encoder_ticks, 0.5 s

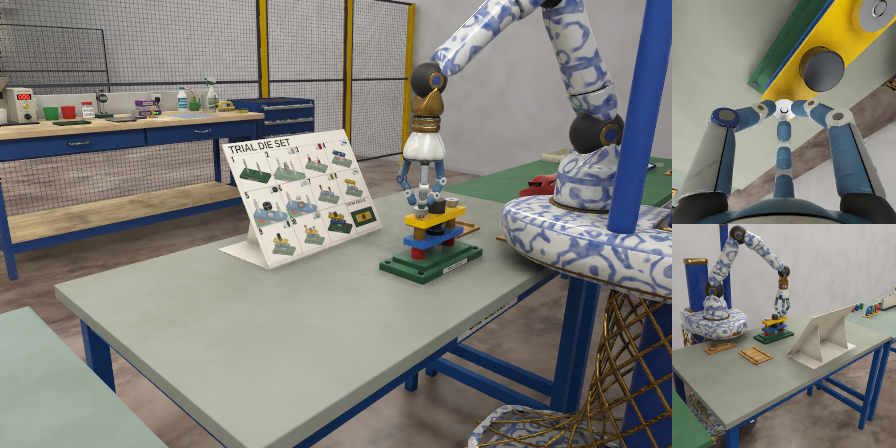R joints -50 20 8 113 -4 48 -128, 288 342 162, 0 0 -100, -99 -15 0, 21, tips 0 -19 147, 16 9 147, -16 9 146. Torso joints 591. Base. Camera -320 1246 442, 66 -69 -30, -72 -69 1
1483,2277,2140,3330,2001,2589,588,21,0,-19,147,16,9,147,-16,9,146,591,0,0,2048

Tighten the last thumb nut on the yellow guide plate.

1516,2290,2180,3335,1976,2575,411,21,0,-20,147,16,9,147,-16,9,147,591,0,0,2048
